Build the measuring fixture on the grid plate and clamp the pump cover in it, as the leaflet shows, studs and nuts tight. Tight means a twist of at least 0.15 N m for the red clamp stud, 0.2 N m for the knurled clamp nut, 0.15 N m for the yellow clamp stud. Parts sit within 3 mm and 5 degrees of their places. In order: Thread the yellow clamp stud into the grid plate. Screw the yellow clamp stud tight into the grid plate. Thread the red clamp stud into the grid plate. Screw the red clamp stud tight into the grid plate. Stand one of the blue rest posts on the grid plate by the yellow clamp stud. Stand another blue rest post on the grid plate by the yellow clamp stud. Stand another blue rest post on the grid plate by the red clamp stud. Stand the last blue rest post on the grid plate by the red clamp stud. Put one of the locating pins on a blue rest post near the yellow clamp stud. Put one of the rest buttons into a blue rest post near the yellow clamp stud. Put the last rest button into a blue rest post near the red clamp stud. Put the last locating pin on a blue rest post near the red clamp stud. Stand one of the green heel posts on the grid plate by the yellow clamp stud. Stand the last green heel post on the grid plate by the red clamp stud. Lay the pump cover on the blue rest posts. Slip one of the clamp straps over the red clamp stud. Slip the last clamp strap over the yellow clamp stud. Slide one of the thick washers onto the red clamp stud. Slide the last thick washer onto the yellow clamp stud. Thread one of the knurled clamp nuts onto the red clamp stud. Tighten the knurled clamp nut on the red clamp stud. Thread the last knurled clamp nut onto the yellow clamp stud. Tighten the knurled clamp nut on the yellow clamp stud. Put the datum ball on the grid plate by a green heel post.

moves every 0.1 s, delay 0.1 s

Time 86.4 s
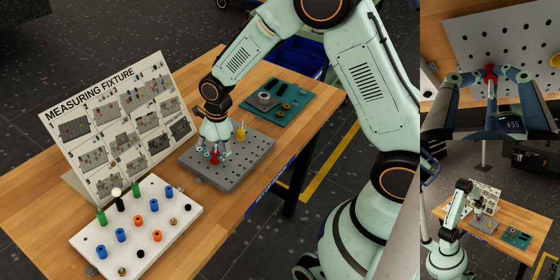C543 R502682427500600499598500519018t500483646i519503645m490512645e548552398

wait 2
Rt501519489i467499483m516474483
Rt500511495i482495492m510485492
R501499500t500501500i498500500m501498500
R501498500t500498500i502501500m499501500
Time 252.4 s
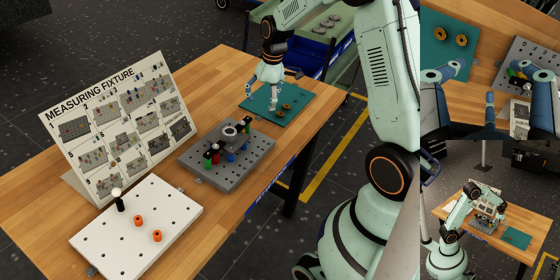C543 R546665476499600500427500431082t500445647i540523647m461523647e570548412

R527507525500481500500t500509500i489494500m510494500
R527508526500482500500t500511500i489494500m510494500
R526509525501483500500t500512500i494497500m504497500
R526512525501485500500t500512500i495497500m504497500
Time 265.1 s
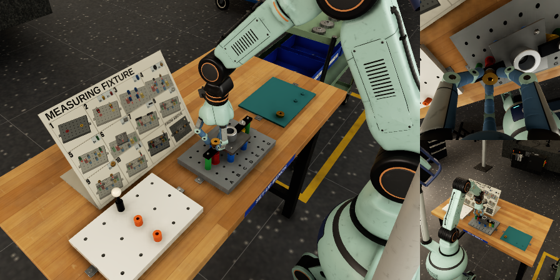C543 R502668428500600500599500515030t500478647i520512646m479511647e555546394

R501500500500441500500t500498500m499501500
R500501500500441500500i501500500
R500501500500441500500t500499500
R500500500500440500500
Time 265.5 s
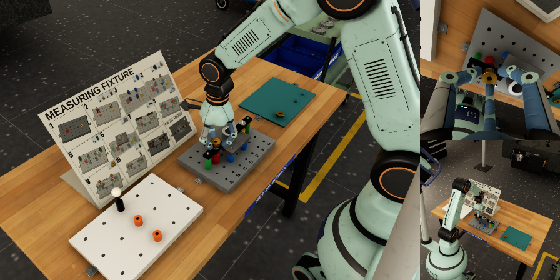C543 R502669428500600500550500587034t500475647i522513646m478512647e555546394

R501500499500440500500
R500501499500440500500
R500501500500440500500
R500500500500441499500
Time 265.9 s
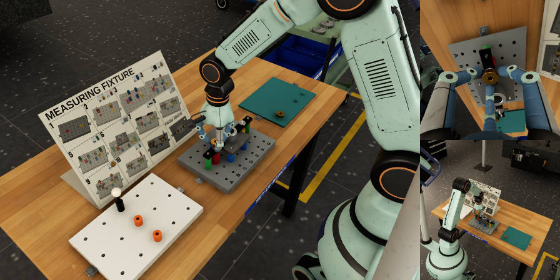C543 R502669428500600500464500593035t500475647i522513646m478512647e555546394

R500500500500440499500
R500500500500441500500
R500500500500441500500
R500500500500441500500
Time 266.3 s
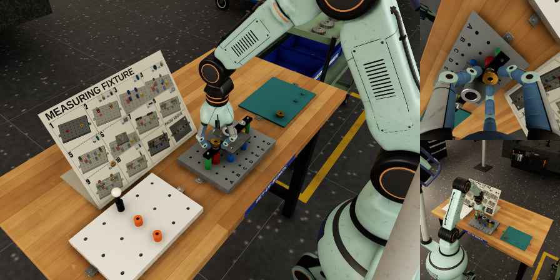C543 R502669428500600500408500539035t500475647i522513646m478512647e555546394

R500500500500440500500
R500500500500442500500
R500500500500441500500
R500500500500439500500
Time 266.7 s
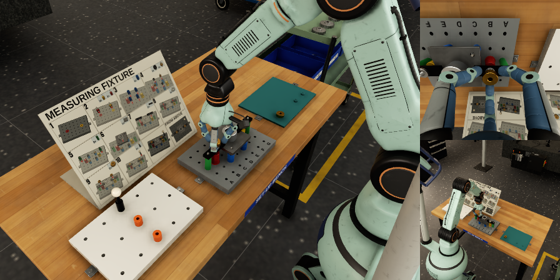C543 R502669428500600500411500454035t500475647i522513646m478512647e555546394

R500500500500439500500
R500500500501440500500
R500500501501441500500
R500500500500440499500
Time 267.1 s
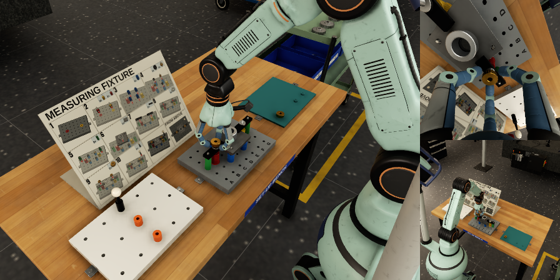C543 R502669428500600500481500402035t500475647i522513646m478512647e555546394

R500500500500441499500
R500500500500442500500
R500500500500460501500
R500500500500484500500
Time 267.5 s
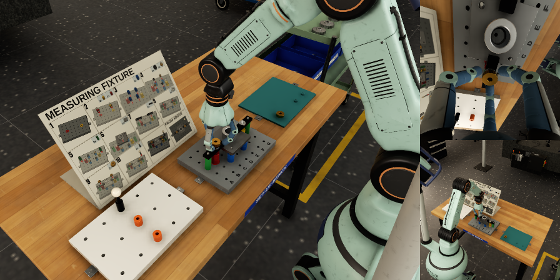C543 R502669428500600500564500423035t500475647i522513646m478512647e555546394

R500500500500497500500
hold
hold
Rt500504500i498499501m504498500
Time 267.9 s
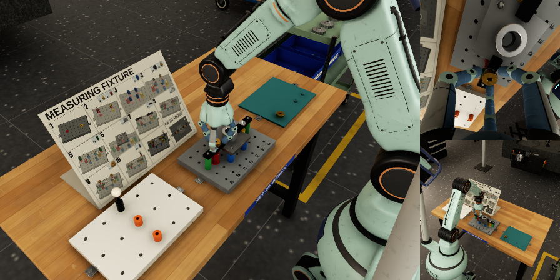C543 R502669428500600500574500433035t500475647i522513646m478512647e555546394

R500499500t500506500i497498501m505497500
Ri496498500m505497500
R500500500500502500500t500506500i495497500m506497500
R501500500500507500500t500500499i495497499m501500499
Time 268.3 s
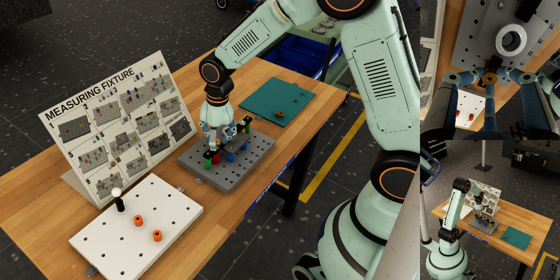C543 R502669428500600500574500433027t500479647i519511647m481510648e555546394

R501500500500516500500t500500499i495497500
R501500500500532500500t500506498i495497498m507495497
R500500500500547500500t500513495i490495494m515491493
R500500500500553500500t500515494i487494492m518488491
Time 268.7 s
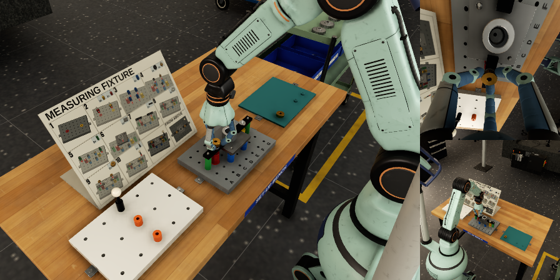C543 R502669428500600500545500411024t500479647i517509647m482511647e555546394

R500500500500555500500t500515493i485493491m519487489
R500500500500556500500t500516493i483492491m519485489
R500500500500555500500i482491490m520485488
R500500500500555500500
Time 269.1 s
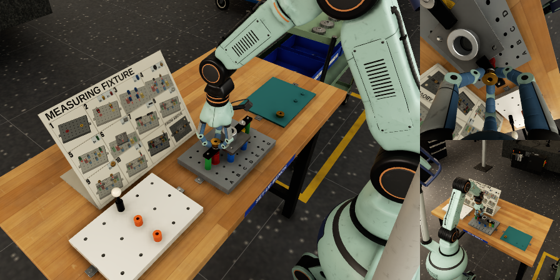C543 R502669428500600500465500406022t500481647i516509646m483511647e555546394

R500500500500556500500m519484488
R500500500500556500500
R500500501499555500500
R500500501499555500500
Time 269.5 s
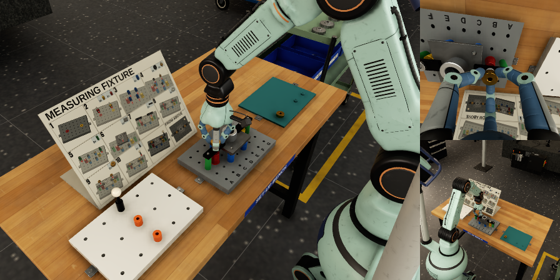C543 R502669428500600501407500463022t500481647i516509646m483511647e555546394

R500500501500556500500
R501500501500555500500
R501500501500556500500
R501500501500555500500t500516492i481492490m519484488
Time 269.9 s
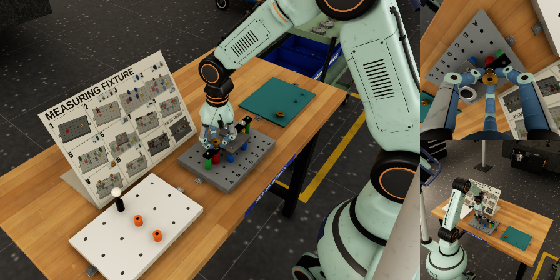C543 R502669428500600500410500544022t500481647i517509646m484511647e555546394

R501500500500555500500
R501500500500556500500
R501500501500556500500
R501500501501555500500m518483488
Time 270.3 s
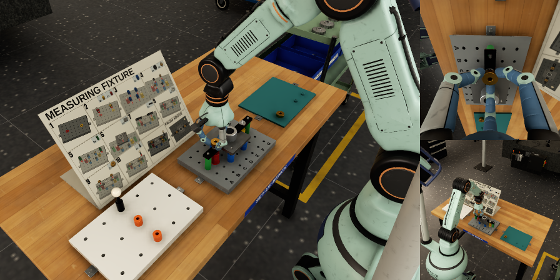C543 R502669428500600500482500598022t500481647i516509646m484510647e555546394

R501500500501556500500
R501500500500556501500
R502500500500556501500
R501500500500556500500
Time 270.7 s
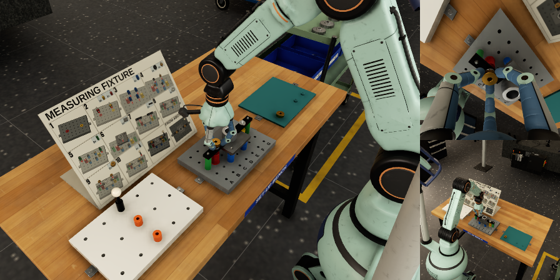C543 R502669428500600500552500585022t500481647i516509646m483510647e555546394

R501500500500555500500
R501500500500554500500
R501500499500556500500
R501500499500556500500
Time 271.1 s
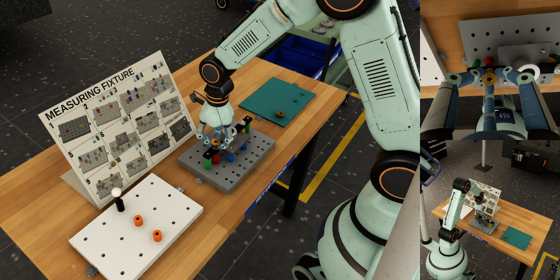C543 R502669428500600500598500519022t500481647i516509646m483509647e555546394

R501500499500552500500
R501500499500533500500
R500500500500512500500
hold
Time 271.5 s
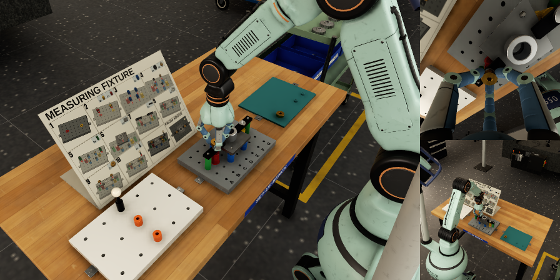C543 R502669428500600500591500460022t500481647i516509646m483509647e555546394

hold
R500500499500492499500t500513494i487494493m515488491
R500500499500482499500t500504498i495498498m505496498
R500500500500465500500t500499500i501500500m499501500
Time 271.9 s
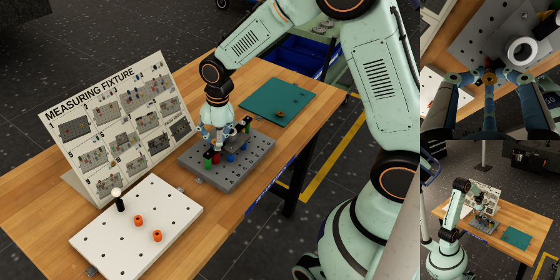C543 R502669428500600500595500467022t500480647i515510646m482508647e555546394

R500499499500449500500t500497500i503501500m498502500
R500499499500442500500t500495500i505502500m496503500
R500500500500441500500t500495500i506502500m496504500
R500500500500441500500t500497500i505502500
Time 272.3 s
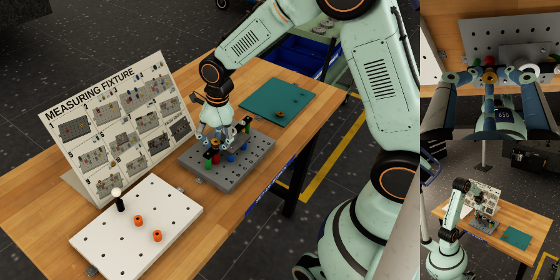C543 R502669428500600500587500550033t500475647i520512646m478511647e555546394

R500500500500440500500i502501500m499502499
R500499500500440500500
R500500500500441500500
R500500500500440500500
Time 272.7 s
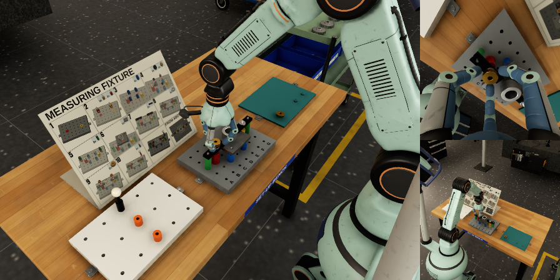C543 R502669428500600501525499597036t500474647i523513646m477513646e555546394

R500500500500441500500
R500499500500439499500
R500500500500441499500
R500500500499441500500
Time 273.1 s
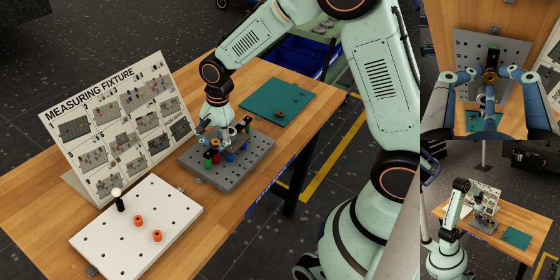C543 R502669428500600501432500573036t500474647i523513646m477513646e555546394

R500500500499441500500
R500500500500440500500
R499500500500440500500
R500500500500440500500
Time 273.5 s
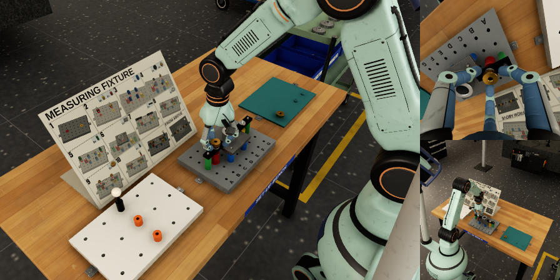C543 R502669428500600500400500492036t500474647i523513646m477513646e555546394

R500500501500442500500
R500500501500440500500
R500500500500439500500
R500500499501441500500
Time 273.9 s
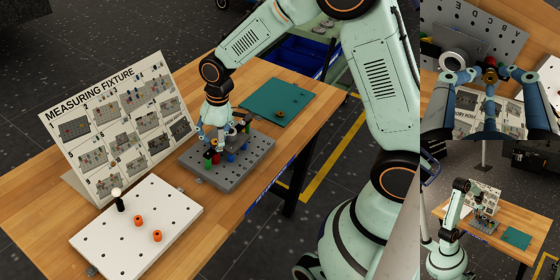C543 R502669428500600500435500424036t500474647i523513646m477513646e555546394

R500500500501442500500
R500500500500440500500
R500500500500439500500
R500500500500441500500
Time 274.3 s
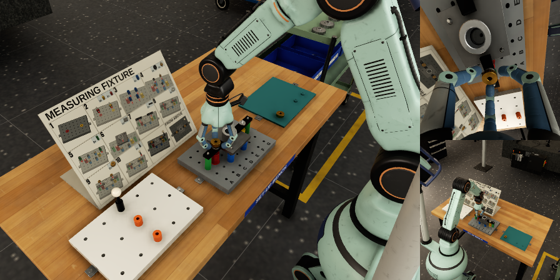C543 R502669428500600500529500404036t500474647i523513646m477513646e555546394

R500500500500445500500
R500500500500466500500
R500500500500487500500
hold
